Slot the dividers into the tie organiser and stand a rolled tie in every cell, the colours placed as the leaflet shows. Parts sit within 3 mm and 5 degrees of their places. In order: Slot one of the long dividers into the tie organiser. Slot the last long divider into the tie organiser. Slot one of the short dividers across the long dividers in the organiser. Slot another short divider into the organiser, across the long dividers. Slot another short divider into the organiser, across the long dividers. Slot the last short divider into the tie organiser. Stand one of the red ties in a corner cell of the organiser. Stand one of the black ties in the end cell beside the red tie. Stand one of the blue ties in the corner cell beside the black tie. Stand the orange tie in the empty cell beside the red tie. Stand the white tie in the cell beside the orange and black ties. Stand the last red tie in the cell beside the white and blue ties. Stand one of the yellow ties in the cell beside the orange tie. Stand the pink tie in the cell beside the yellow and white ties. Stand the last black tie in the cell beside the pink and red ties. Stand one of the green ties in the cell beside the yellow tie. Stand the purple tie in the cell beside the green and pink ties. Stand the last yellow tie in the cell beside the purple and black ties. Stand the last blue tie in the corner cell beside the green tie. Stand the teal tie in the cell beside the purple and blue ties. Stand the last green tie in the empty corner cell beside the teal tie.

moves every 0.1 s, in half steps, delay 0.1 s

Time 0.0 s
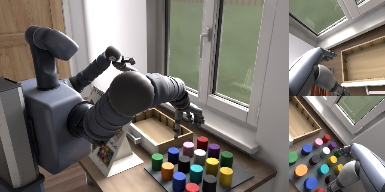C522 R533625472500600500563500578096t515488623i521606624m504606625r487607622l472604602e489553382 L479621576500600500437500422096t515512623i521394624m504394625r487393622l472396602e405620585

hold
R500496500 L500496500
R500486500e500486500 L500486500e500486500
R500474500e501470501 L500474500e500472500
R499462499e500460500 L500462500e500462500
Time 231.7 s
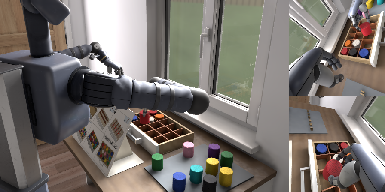C522 R494650568474597504510499599030t515516624i515576625m507545563r489543556l478542551e539595470 L455628622509600498403509522016t515469625i524438625m507437625r490460566l479461560e364589587

R472516542e478514543
R487530520e486518522
R498546503e491524504
R503552499e492526498
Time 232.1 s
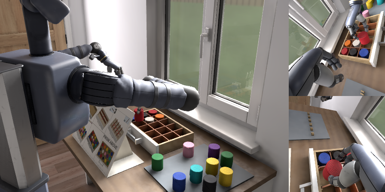C522 R488654578474597504510499599030t515516624i515576625m507545563r489543556l478542551e534598480 L455629623509600498403509522016t515469625i524438625m507437625r490460566l479461560e364589587

R499552497e492524498
R499544497
R499534497
R500518500
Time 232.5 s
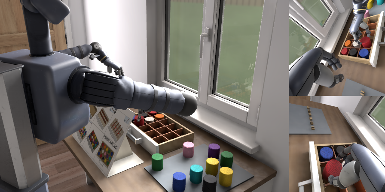C522 R488665578474597504510499599030t515516624i515576625m507545563r489543556l478542551e532603480 L455628622509600498403509522016t515469625i524438625m507437625r490460566l479461560e364589587

Rt502512498
hold
hold
R501504498
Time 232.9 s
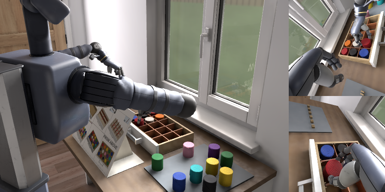C522 R488668578474597504510498599030t515516624i515576625m507545563r489543556l478542551e532605480 L455628622509600498403509522016t515469625i524438625m507437625r490460566l479461560e364589587

R501510498
R501512498
R498512499
R498510499
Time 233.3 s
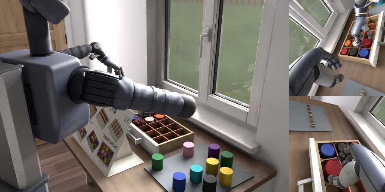C522 R488669578474597504510498599030t516516624i515576625m507545563r489543556l478542551e532606480 L455628622509600498403509522016t515469625i524438625m507437625r490460566l479461560e364589587

R498508499
hold
hold
hold
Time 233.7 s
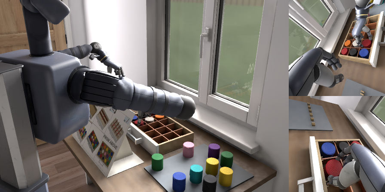C522 R488671578474597504510498599030t516516624i515576625m507545563r489543556l478542551e531607480 L455628622509600498403509522016t515469625i524438625m507437625r490460566l479461560e364589587

R500500500t500506499i501494499
Rt500499500i500499500
Rt500499500i500502500
Rt500498500i500503500
Rt500497500i500504500
Rt500497500
Rt500497500
Rt500497500
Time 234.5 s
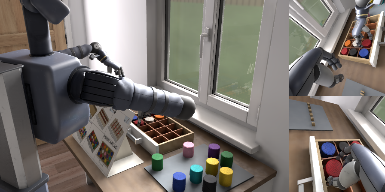C522 R488671578474597504510498599035t515513624i515581625m507545563r489543556l478542551e531607480 L455628622509600498403509522016t515469625i524438625m507437625r490460566l479461560e364589587

Rt500496500
hold
Rt500496500
Rt500495500
hold
R501494498
R501482498t501494500
R501468498t501495500
R503458499t500501500i500501500m500499504r500500503l500498503
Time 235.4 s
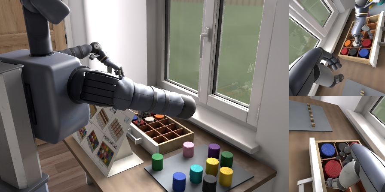C522 R488669578474597504510498599040t516508624i515581625m507545563r489543556l478542551e531606480 L455628622509600498403509522016t515469625i524438625m507437625r490460566l479461560e364589587

R515452485t499504500m500498507r500499504l500499503
R534450459m500498507r500498507l501498506e532464456
R551460437m500500506l500500504e538462432
R560480426m500500504r500501503l500500503e533472420
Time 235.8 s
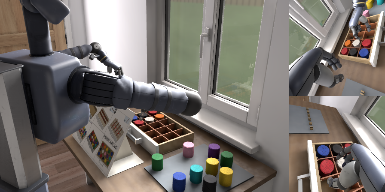C522 R493658572475597505510498599037t515511624i515582625m507543570r490541562l478540556e536600475 L455629623509600498403509522016t515469625i524438625m507437625r490460566l479461560e364589587

R563496425m500500503r500500502l500500502e525478415
R564500426e518476414
R567502425r500499502e516474415
R566502422l501500501e511474415
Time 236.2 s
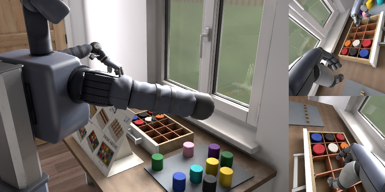C522 R507657555475597505510498599036t515511624i515582625m507543574r490541565l478540558e542594457 L455628622509600498403509522016t515469625i524438625m507437625r490460566l479461560e364589587

R566500422e503474417
R565500422l500499501
R566502422l500499501
R567500425
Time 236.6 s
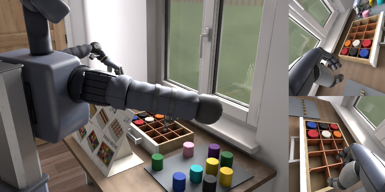C522 R522657538475597504510498599036t515511624i515582625m507543574r490541566l479539559e543588438 L455628622509600498403509522016t515469625i524438625m507437625r490460566l479461560e364589587

R567500425
R566502427
R566504427
R564502426
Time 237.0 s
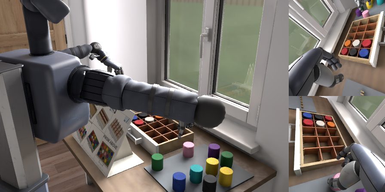C522 R537658521475597504511498599036t515511624i515582625m507543574r490540566l479539560e540583423 L455628622509600498403509522016t515469625i524438625m507437625r490460566l479461560e364589587

R565502424
R567502425
R567500425
R566500422
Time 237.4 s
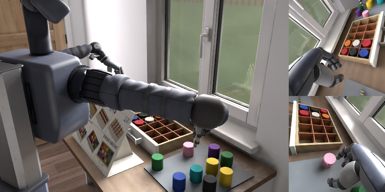C522 R552658505474597504510498599036t515511624i515582625m507543574r490540566l479539560e537579413 L455628622509600498403509522016t515469625i524438625m507437625r490460566l479461560e364589587

R565502424
R563508428
R546524446
R520540477
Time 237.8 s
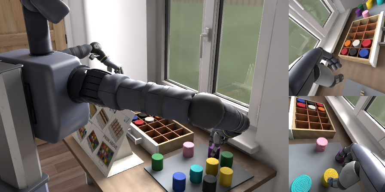C522 R566659488474597505511498599036t515511624i515582625m507543574r490540566l479539560e535576409 L455628622509600498403509522016t515469625i524438625m507437625r490460566l479461560e364589587

R502538497
hold
R500502500
hold
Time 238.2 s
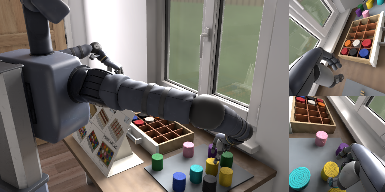C522 R567665487474597504510498599036t515511624i515582625m507543574r490540566l479539560e536578411 L455629622509600498403509522016t515469625i524438625m507437625r490460566l479461560e364589587

hold
R497508501t500497500i500503500
R495514504
R495520504
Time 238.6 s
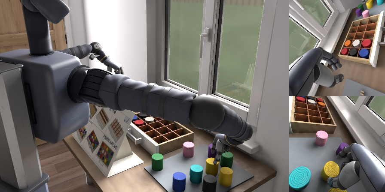C522 R567666487474597504510498599038t515510624i515584625m507543574r490540566l479539560e536578411 L455628622509600498403509522016t515469625i524438625m507437625r490460566l479461560e364589587

R497522501
R498520499
R500514500
R500508500
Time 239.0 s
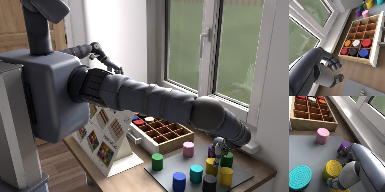C522 R566671487474597504510498599040t515509624i515585625m507543574r490540566l479539560e536580412 L455628622509600498403509522016t515469625i524438625m507437625r490460566l479461560e364589587

hold
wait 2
Rt500506500i500495500
hold
Ri500495500
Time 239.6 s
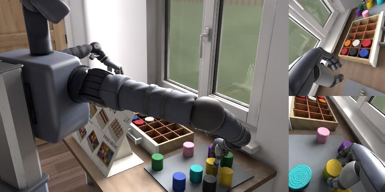C522 R566671487474597504510498599036t515511624i515582625m507543574r490540566l479539560e537581413 L455628622509600498403509522016t515469625i524438625m507437625r490460566l479461560e364589587

Rt500504500i500495500
Ri500495500
Rt500499500i500495500
Rt500502500i500497500
Rt501508499i501494499m500500498r500500498l500500498
Rt501513499i501490499m500500497r500500497l501500497
Rm500500497
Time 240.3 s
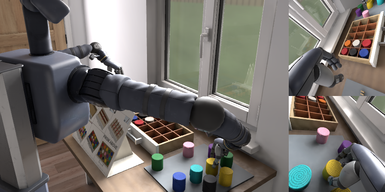C522 R566671487474597504510498599030t515514624i515576625m507543573r490540565l479539559e537580413 L455628622509600498403509522016t515469625i524438625m507437625r490460566l479461560e364589587

Rt500513498i501488498m500500497r500500497l501501497
Rm500500497r500500497
Rm500500497l500500498
Rt501512499m500500497r500501497l500500498
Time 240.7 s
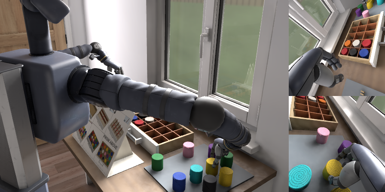C522 R566671487474597504510498599029t515516624i515576625m507543569r490540561l479540555e537580413 L455628622509600498403509522016t515469625i524438625m507437625r490460566l479461560e364589587

hold
R500488500m500500497r500501497l500501498
R498470499
R498446499
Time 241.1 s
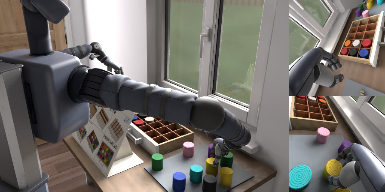C522 R566670487474597504510498599029t515516624i515576625m507543566r490541558l479540553e536580412 L455628622509600498403509522016t515469625i524438625m507437625r490460566l479461560e364589587

R498422499m500501498r500501498l500501499
R490418513
R480434539
R474458563
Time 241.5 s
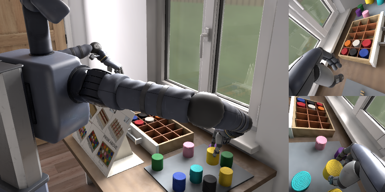C522 R565656488475597504510498599029t515516624i515576625m507544563r490542556l478541552e534574407 L455628622509600498403509522016t515469625i524438625m507437625r490460566l479461560e364589587

R473484577
R468498581
R463500582
R462496584
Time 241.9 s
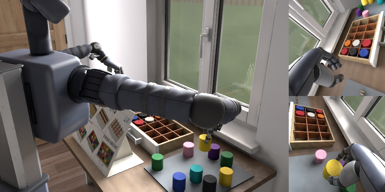C522 R559651504474597504510499599029t515516624i515576625m507544563r490542556l478541551e537578412 L455628622509600498403509522016t515469625i524438625m507437625r490460566l479461560e364589587

R463494582e520518550
R463498582
R465498583
R464504581
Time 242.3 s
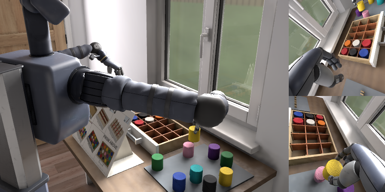C522 R551650523474597504510498599029t515516624i515576625m507544563r490542556l478541551e541583423 L455629622509600498403509522016t515469625i524438625m507437625r490460566l479461560e364589587

R464502581
R463500582
R464500585
R464500585500502500500
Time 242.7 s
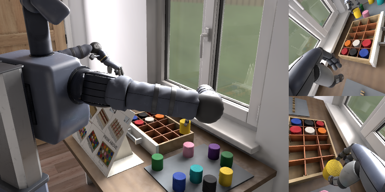C522 R543650541474597504510499599029t515516624i515576625m507544563r490542556l478541551e543587438 L455628622509600498403509522016t515469625i524438625m507437625r490460566l479461560e364589587

R463498582e499504575
R464498581
R463498582
R463500582
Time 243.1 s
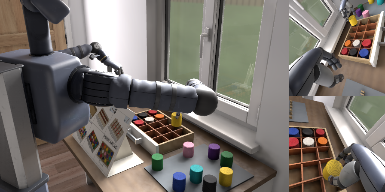C522 R535650560474596504511499599029t515516624i515576625m507544563r490542556l478541551e543589455 L455628622509600498403509522016t515469625i524438625m507437625r490460566l479461560e364589587

R465500583
R469504572
R477508554
R488520530e489506533
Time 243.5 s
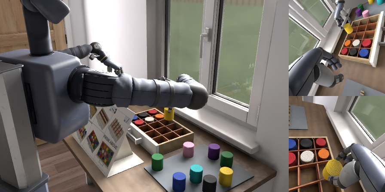C522 R527651577474596504511499599029t515516624i515576625m507544563r490542556l478541551e539592472 L455629623509600498403509522016t515469625i524438625m507437625r490460566l479461560e364589587

R496540511
R499552502
R501556498
R501548498
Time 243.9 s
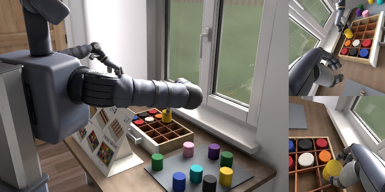C522 R526659581474597504511499599029t515516624i515576625m507544563r490542556l478541551e536595478 L455628622509600498403509522016t515469625i524438625m507437625r490460566l479461560e364589587

R498538499
R498524499
hold
R501500498501502498500
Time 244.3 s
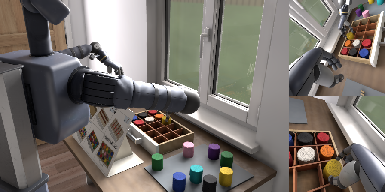C522 R526668581474596504511499599029t515516624i515576625m507544563r490542556l478541551e535600478 L455628622509600498403509522016t515469625i524438625m507437625r490460566l479461560e364589587

hold
R500500500500500500500
hold
hold
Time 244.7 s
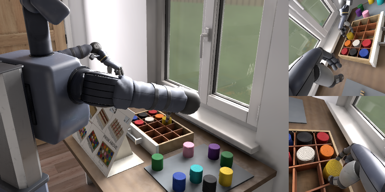C522 R526668581475597505512498599029t515516624i515576625m507544563r490542556l478541551e535600478 L455628622509600498403509522016t515469625i524438625m507437625r490460566l479461560e364589587

R498504499
R498510499
R500514500
R500514500
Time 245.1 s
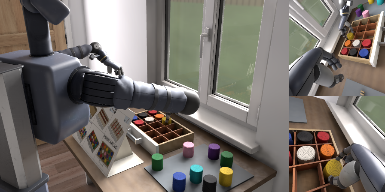C522 R526669581475597504512499599029t515516624i515576625m507544563r490542556l478541551e534601478 L455628622509600498403509522016t515469625i524438625m507437625r490460566l479461560e364589587

R501510498
R501506498
hold
hold
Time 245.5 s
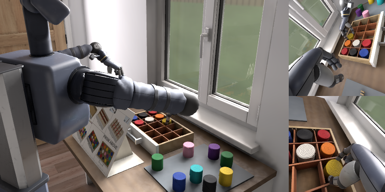C522 R526671581475597505512498599029t515516624i515576625m507544563r490542556l478541551e534602479 L455628622509600498403509522016t515469625i524438625m507437625r490460566l479461560e364589587

R500502500t501510499i501491499r500501500
Rt500503500i500497500r500501500
Rt500499500i500501500r500499500
Rt500498500i500502500r500499500
Rt500497500i500503500
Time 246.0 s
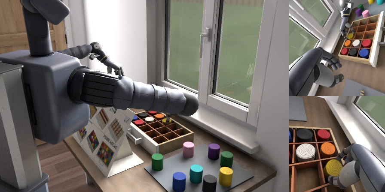C522 R526671581475597504512498599031t515515625i515577626m507544563r490543556l478541551e534602479 L455628622509600498403509522016t515469625i524438625m507437625r490460566l479461560e364589587

Rt500496500i500503500
Ri500503500
Rt500496500i500504500
hold
Rt499496500i500504500
Rt499496500i500505500
Rt499495500
hold
Ri500506500
Rt498495499
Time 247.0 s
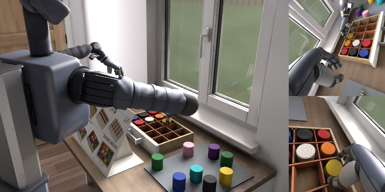C522 R526671581475597505512498599035t516512624i515579625m507544563r490542556l478541551e534602479 L455628622509600498403509522016t515469625i524438625m507437625r490460566l479461560e364589587

Rt498494499i500507499
hold
R500498500
R500490500t497494500
R502478501i499506500
R501462503t500502501i500504501m500500501e508476498
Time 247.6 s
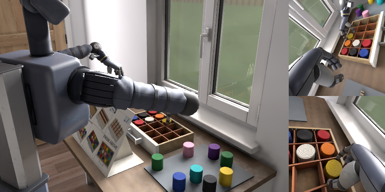C522 R526670581475597504512498599043t513506624i515585624m507544563r490542556l478541551e534601478 L455628622509600498403509522016t515469625i524438625m507437625r490460566l479461560e364589587

R503450495t501505501i500497501m500499505r500498503l500499504e515468490
R511448465t502505500m500498507r500499506l500499503
R522454432i500496500m500499507r500499505l501497504
R527472414500502500500m500500506l501498503
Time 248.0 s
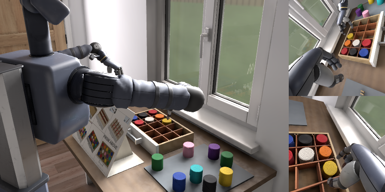C522 R528660576475597505512498599037t515511624i515583625m507543569r490540561l478540555e538596474 L455629623509600498403509522016t515469625i524438625m507437625r490460566l479461560e364589587

R529492406499506502500r500500502l501499503
R529500406499506502500r500500502
R531500407500506500500m500501501r500500502l500500502
R530500405500506500500r500500502
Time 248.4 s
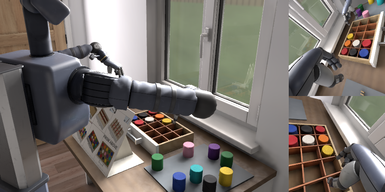C522 R534657556475597506516498599036t515511624i515582625m507543573r490540564l479539558e543592454 L455628622509600498403509522016t515469625i524438625m507437625r490460566l479461560e364589587

R532498401499504502500r500500502e500474410
R535498400499504502500l500501501e494470412
R534500402500506500500
R532508406
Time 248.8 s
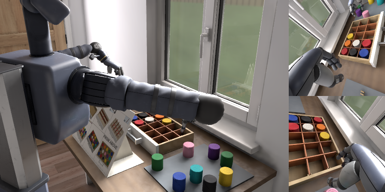C522 R542657534475597507520498598037t515511624i515582625m507544574r490540566l479539559e543587434 L455628622509600498403509522016t515469625i524438625m507437625r490460566l479461560e364589587

R529518415499502502500
R519532449499502502500
R507542483
R502530501
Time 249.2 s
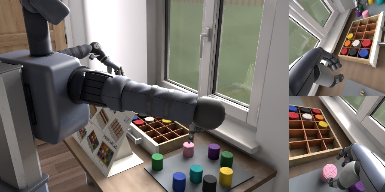C522 R547662519475597508522498598037t515511624i515582625m507544574r490540566l479539560e540583421 L455628622509600498403509522016t515469625i524438625m507437625r490460566l479461560e364589587

hold
hold
hold
hold
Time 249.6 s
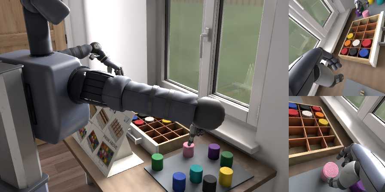C522 R547665520475597507522498598037t515511624i515582625m507544574r490540566l479539560e540585422 L455628622509600498403509522016t515469625i524438625m507437625r490460566l479461560e364589587

R500500500
R498504499t500497500i500503500
R496512500
R496520500
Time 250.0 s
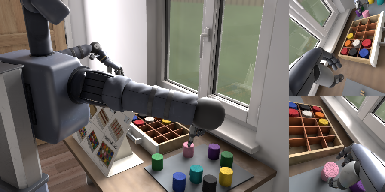C522 R547666519475597507522498598039t515510624i515584625m507544574r490540566l479539560e540585422 L455628622509600498403509522016t515469625i524438625m507437625r490460566l479461560e364589587

R497526501
R498526499
R498520499
R498512499
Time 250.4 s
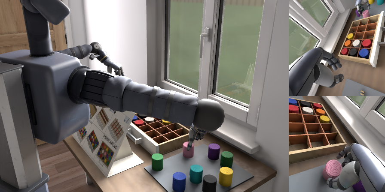C522 R546671520475597507522499598041t515509624i515585625m507544574r490540566l479539560e540587424 L455628622509600498403509522016t515469625i524438625m507437625r490460566l479461560e364589587

R500506500
hold
hold
Rt500505500i500496500
Rt500506500i500495500
